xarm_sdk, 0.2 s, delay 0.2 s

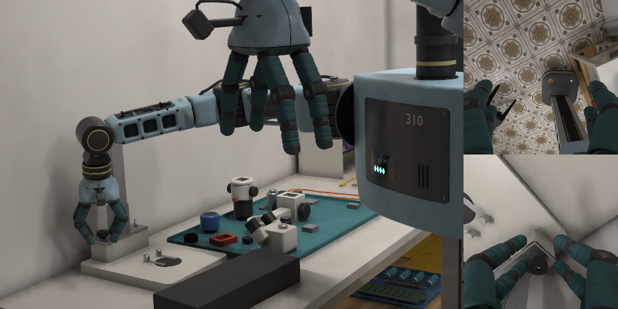R 433 -597 86, -3 -14 -99, 97 -25 1, 32, tips 18 -24 131, 19 24 131, -19 25 131, -19 -24 131. L 494 237 430, 0 0 -100, 0 -100 0, 112, tips 19 66 131, 19 -66 131, -19 -66 131, -19 66 131. Base. Camera 887 901 567, -45 -87 -20, -88 47 -5
right.set_servo_cartesian([432.6, -597.4, 86.2, 179.5, 8.2, 75.5])
right.set_gripper_position(241)
right.move_thumb(18.5, -23.9, 131.0)
right.move_index(18.6, 24.0, 131.2)
right.move_middle(-18.6, 24.5, 131.2)
right.move_ring(-18.6, -23.9, 130.9)
left.set_servo_cartesian([494.5, 236.8, 429.8, -180.0, 0.1, 0.0])
left.set_gripper_position(850)
left.move_thumb(18.6, 66.1, 131.0)
left.move_index(18.6, -66.1, 131.0)
left.move_middle(-18.6, -66.1, 131.0)
left.move_ring(-18.6, 66.1, 131.0)
base.move(0.0, 0.0, 0.0)

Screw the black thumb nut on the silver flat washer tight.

right.set_servo_cartesian([430.8, -598.2, 83.9, 180.1, 7.7, 72.7])
right.set_gripper_position(163)
right.move_thumb(18.5, -18.9, 131.0)
right.move_index(18.6, 19.0, 131.2)
right.move_middle(-18.6, 16.5, 131.2)
right.move_ring(-18.6, -15.9, 130.9)
